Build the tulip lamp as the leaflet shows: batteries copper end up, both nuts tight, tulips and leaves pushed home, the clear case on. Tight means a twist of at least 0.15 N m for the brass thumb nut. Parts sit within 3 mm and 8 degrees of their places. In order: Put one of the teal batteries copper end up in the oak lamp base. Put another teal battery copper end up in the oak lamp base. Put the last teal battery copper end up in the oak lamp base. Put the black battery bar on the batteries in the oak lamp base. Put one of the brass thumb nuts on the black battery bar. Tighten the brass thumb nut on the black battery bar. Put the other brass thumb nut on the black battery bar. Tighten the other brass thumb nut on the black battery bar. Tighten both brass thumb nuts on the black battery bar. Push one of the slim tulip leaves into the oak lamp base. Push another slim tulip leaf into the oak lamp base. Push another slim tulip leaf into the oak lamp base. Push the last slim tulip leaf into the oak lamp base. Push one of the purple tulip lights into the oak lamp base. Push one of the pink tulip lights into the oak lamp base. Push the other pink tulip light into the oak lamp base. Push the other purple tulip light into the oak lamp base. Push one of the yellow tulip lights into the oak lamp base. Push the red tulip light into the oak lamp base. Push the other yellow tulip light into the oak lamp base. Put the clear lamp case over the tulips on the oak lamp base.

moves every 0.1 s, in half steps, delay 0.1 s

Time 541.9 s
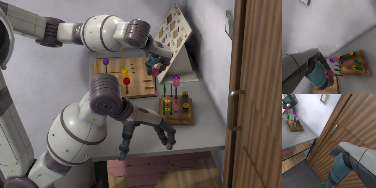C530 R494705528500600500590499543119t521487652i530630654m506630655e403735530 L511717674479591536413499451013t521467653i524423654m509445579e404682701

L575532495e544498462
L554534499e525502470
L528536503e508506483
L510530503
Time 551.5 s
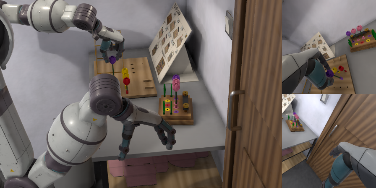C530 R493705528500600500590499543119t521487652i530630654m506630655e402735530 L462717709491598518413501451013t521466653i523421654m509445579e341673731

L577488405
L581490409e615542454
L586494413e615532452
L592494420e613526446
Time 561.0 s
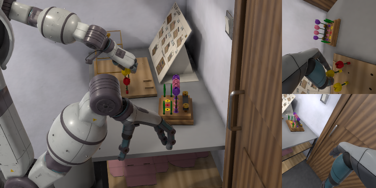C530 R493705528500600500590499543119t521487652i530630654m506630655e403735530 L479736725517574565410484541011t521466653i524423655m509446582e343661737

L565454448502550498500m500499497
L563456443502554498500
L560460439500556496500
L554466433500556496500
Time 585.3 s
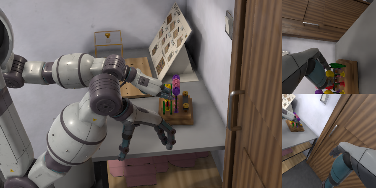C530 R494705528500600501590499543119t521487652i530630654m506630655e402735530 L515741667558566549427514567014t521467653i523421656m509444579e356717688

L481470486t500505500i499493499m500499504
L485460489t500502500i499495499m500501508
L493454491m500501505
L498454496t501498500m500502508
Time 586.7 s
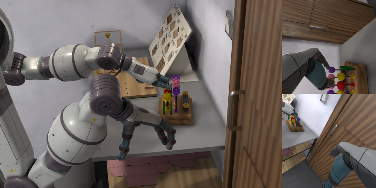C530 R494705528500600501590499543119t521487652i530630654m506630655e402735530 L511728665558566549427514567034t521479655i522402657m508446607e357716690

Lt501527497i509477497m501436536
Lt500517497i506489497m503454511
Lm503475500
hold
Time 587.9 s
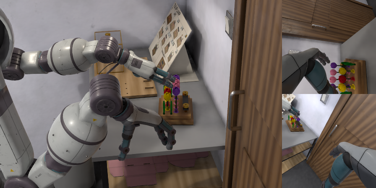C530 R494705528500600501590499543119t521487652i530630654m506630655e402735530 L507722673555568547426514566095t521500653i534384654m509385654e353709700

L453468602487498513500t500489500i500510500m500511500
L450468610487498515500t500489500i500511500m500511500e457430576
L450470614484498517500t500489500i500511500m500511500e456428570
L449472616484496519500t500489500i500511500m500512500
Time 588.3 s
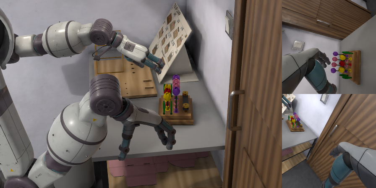C530 R494705528500600501590499543119t521487652i530630654m506630655e402735530 L497716694548577542424512564070t521487653i533396655m509399654e343695716

L449476618484496519500t500490500i500511500m500510500
L449478618482496518500t500491500i500510500m500504500
L449478618482496518500t500498500i500505500m500503500
L447480618482496518500t500498500i500504500
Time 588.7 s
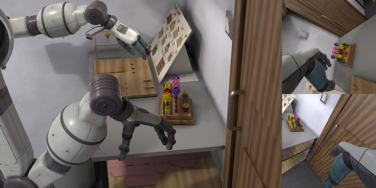C530 R494705528500600501590499543119t521487652i530630654m506630655e402735530 L486711718537587533421510561046t521476653i533409655m509409654e335680727

L447484618482496518500t500502500i500501500m500500501
L449482618482496518500t500497500i500502500m500501500
L449486618482496520500t500499500
L449486618484496519500t500499500
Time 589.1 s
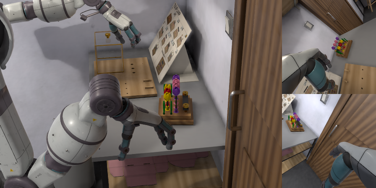C530 R493705528500600501590499543119t521487652i530630654m506630655e402735530 L474708742525594522419508558044t521475653i533411655m509410655e331670733

L449490618484494519500t500496500i500502500m500503500
L449492618486494519500t500499500i500499500m500500501
L449498618486496517500t500499500i500499500m500499500
L449502618487496515500
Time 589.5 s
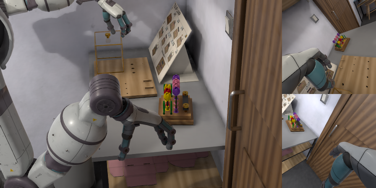C530 R494705528500600501590499543119t521487652i530630654m506630655e402735530 L462706766512599511416504555041t521473653i533412655m509412655e334665735

L452510608489496515500
L457516597491498513500
L467526577495498512500
L477532556497498510500
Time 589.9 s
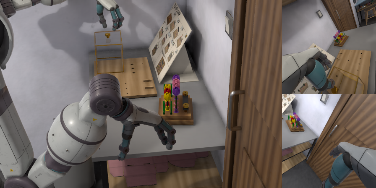C530 R494705528500600500590499543119t521487652i530630654m506630655e402735530 L452708787504600502415502553042t521473653i533411655m509410654e343662736

L487536531499498506500
L495532514500498504500
L500524502
L502510500
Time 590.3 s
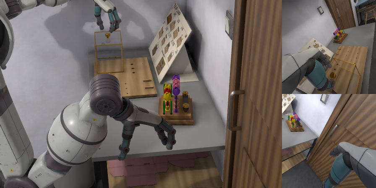C530 R494705528500600500590499543119t521487652i530630654m506630655e402735530 L449714793501600500415501552042t521473653i533411655m509410654e347663736

hold
hold
hold
L498508500t500497500i500503500m500503500
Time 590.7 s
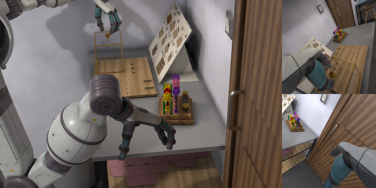C530 R494705528500600501590499543119t521487652i530630654m506630655e402735530 L449715793500600500415500552042t521473653i533411655m509410654e347663736

L496516498t500495500i500505500m500505500
L496522498
L498522500t500496500i500505500m500505500
L500516500t500496500i500505500m500505500
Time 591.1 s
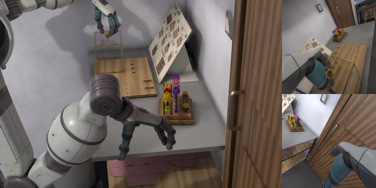C530 R494705528500600501590499543119t521487652i530630654m506630655e402735530 L448719793500600500415500552032t522468653i533416655m509415654e347664735

L502512500i500505500m500505500
Lt500496500i500505500m500505500
Lt500496500i500505500m500505500
Lt500496500i500505500m500505500
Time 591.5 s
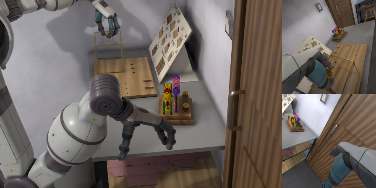C530 R494705528500600501590499543119t521487652i530630654m506630655e402735530 L449720793500600500415500552022t522464653i534422655m509421655e347665735

Lt500496500i500500499m500499500
Lt500496500i500499500m500499500
Lt500493498i499505499m500504498
Lt501485496i499511498m499509497
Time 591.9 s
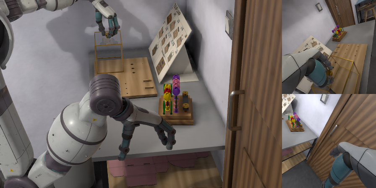C530 R494705528500600501590499543119t521487652i530630654m506630655e402735530 L449720793500600500415500552019t522461653i534422655m509422655e347665735

Lt502479492i498515495m499513495
L500490500i498513496
L498482498t502481494m500510497
L495472488500502500500t502480494i498511497
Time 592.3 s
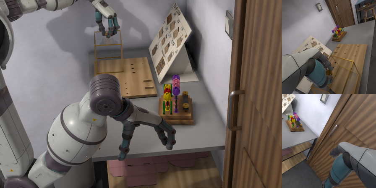C530 R494705528500600501590499543119t521487652i530630654m506630655e402735530 L449719792500600500415500552015t522460653i534425655m509424654e347664735

L492470475t502478493i498512496m499511496
L490468459
L491468445m499511495
L494466431e445492505
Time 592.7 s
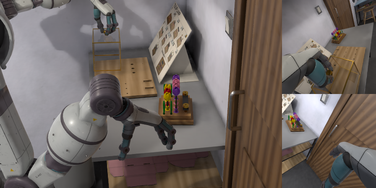C530 R494705528500600501590499543119t521487652i530630654m506630655e402735530 L447713785500600501415499553015t522460653i534426655m508425655e338664735

L499464420498502500500e447488505
L506462410498504500500
L511462403
L519460399498504500500
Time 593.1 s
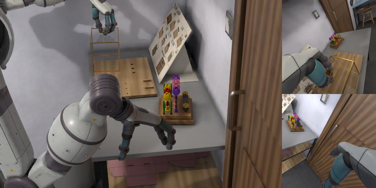C530 R494705528500600501590499543119t521487652i530630654m506630655e402735530 L448706767500600501416499554015t522460653i534426655m508425655e329662736

L523462402
L531464402498504500500
L535466403
L541468403498504498500
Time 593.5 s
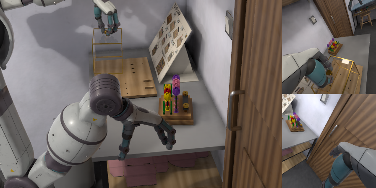C530 R494705528500600500590499543119t521487652i530630654m506630655e402735530 L454699746499600501417499556015t522460653i534426655m508425654e329662736

L543468405
L546470408498504500500e543512496
L550472410498504500500e551512495
L556474411498504500500
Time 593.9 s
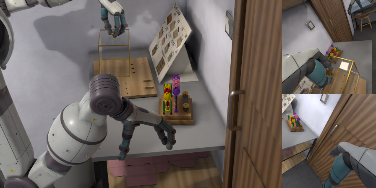C530 R494705528500600500590499543119t521487652i530630654m506630655e402735530 L464693727500600501419499558015t522460653i534426655m508425654e337665735

L558476411498504500500
L562476415
L564476417500504498500
L567480420
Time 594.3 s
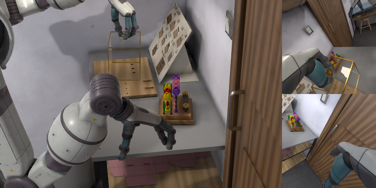C530 R494705528500600500590500543119t521487652i530630654m506630655e402735530 L477689709500600500420500560015t522460653i534426655m508425654e352669732

L571482422500504498500
L575482424
L579482427500504500500
L581484431
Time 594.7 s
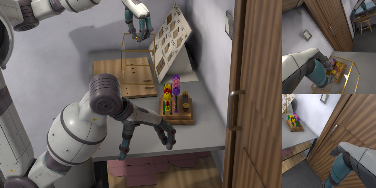C530 R494705528500600500590499543119t521487652i530630654m506630655e402735530 L493686693500600500422499562015t522460653i534426655m508425654e371671726

L584488435500502498500
L584488441498502498500
L583490449500502498500
L576490463500502498500
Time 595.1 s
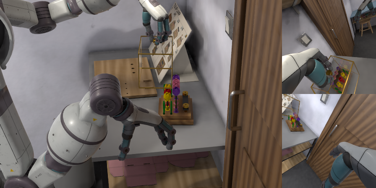C530 R494705528500600500590499543119t521487652i530630654m506630655e402735530 L511684681499600500423500563015t521460653i534426655m508425654e391671718

L569492472
L557492487500502498500
L545492496
L528500505
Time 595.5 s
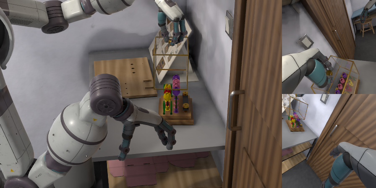C530 R494705528500600500590499543119t521487652i530630654m506630655e402735530 L523683677499600500424500564015t521460653i534426655m508425654e402668712

L514506505
L504506504
L500502502
hold
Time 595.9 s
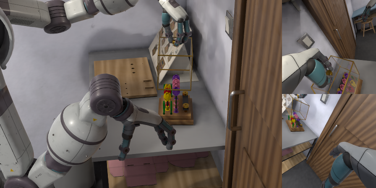C530 R494705528500600501590499543119t521487652i530630654m506630655e402735530 L525684678500600500423500564015t521460653i534426655m508425654e403668711

hold
hold
hold
hold
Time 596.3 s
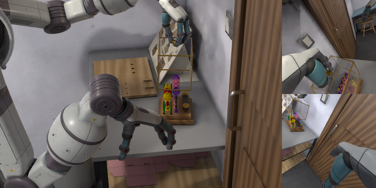C530 R494705528500600501590499543119t521487652i530630654m506630655e402735530 L525684678500600500423500564015t521460653i534426655m508425654e403668711

L500510498500498500500
L502524496
L502544498
L502554500
